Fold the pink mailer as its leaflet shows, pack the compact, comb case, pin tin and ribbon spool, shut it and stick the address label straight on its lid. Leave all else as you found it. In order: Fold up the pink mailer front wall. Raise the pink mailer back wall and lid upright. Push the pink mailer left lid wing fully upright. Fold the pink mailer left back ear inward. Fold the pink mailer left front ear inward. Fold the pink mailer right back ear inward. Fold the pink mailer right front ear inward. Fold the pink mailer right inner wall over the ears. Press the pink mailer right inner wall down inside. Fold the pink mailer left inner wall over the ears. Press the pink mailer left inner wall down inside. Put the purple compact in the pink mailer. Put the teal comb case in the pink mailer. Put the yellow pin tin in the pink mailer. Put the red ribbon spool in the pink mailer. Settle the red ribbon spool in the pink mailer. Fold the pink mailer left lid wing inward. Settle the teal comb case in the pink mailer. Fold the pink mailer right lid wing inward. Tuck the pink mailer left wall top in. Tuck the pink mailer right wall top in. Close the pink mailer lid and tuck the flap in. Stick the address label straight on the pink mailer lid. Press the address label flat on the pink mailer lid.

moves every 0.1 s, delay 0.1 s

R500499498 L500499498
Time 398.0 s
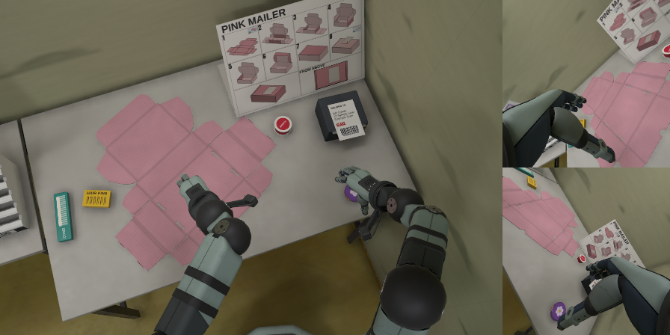C571 R558775327500600500445500584081t513490603i518589604m503589605r489590602e557681261 L471765323500600500555500416080t513510603i518411604m503411605r489410602e464709239

B503498501
B512493505
B523486510
B534480515
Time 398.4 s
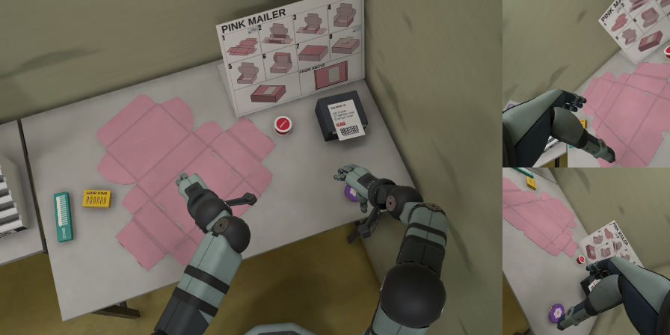C571 R556774332500600500444500583081t513490603i518589604m503589605r489590602e556681268 L469764326500600500556500417080t513510603i518411604m503411605r489410602e464709244

B543475519
R499501503 B549472521
B551471522
B550471522
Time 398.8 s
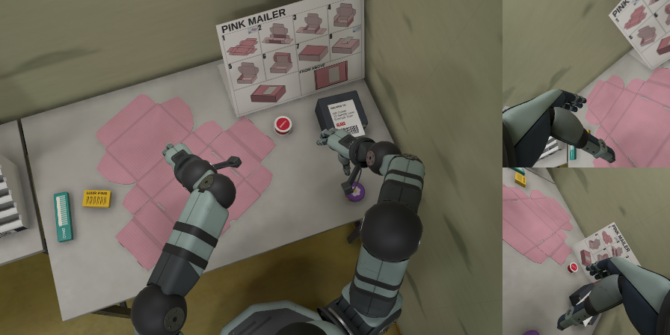C571 R546775358500600499439501579081t513490603i518589604m503589605r489590602e549681292 L460765347500600499561500421080t513510603i518411604m503411605r489410602e459709263

B547473520
B540476517
B532481514
B521488510
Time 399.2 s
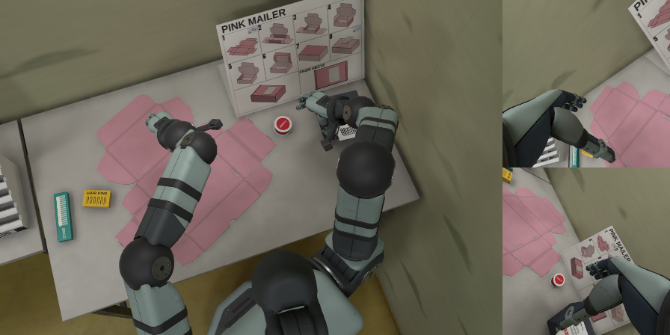C571 R536775379500600499435501576081t513490603i518589604m503589605r489590602e543681313 L450765364500600499565500424080t513510603i518411604m503411605r489410602e454708279

B509495504
L500498494
hold
hold
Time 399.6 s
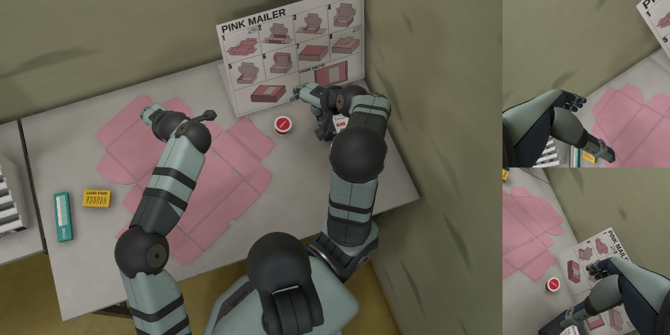C571 R535774380500600500434500575081t513490603i518589604m503589605r489590602e542680315 L449764364500600500566500425080t513510603i518411604m503411605r489410602e453708281

hold
hold
hold
hold
